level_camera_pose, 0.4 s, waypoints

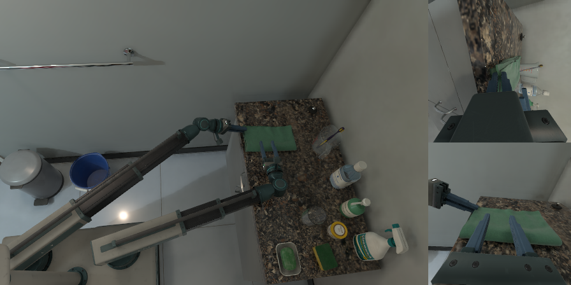R 337 1139 564, -7 22 97, 100 0 8, 44. L 236 1183 660, 90 41 14, 40 -91 7, 8. Camera 2075, 7 90 44, 100 -7 0
R584785391493522597600500508044 L559796415590541514540409507008

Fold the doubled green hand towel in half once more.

L559795415590540514540409507017
